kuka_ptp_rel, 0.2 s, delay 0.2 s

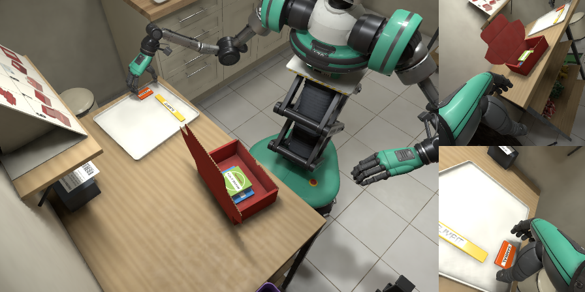R joints 23 31 37 92 32 -90 -22, 471 -564 882, -1 1 -100, 99 -17 -1, 83, tips 15 -2 124, 21 96 125, 4 96 125, -12 95 122, -26 92 108. L joints 6 50 28 116 92 -84 -36, 433 333 988, 17 -19 -97, -62 75 -25, 83, tips 15 2 124, 21 -96 126, 4 -95 126, -12 -96 121, -28 -97 106. Torso joints 234. Base. Camera 1070 293 1785, -47 -38 -80, -60 80 -3

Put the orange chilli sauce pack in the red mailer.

R: PTP_REL {A1 0.00, A2 0.01, A3 0.02, A4 -0.05, A5 0.02, A6 0.02, A7 -0.03}
R: GRIP(85.1)
L: GRIP(83.4)
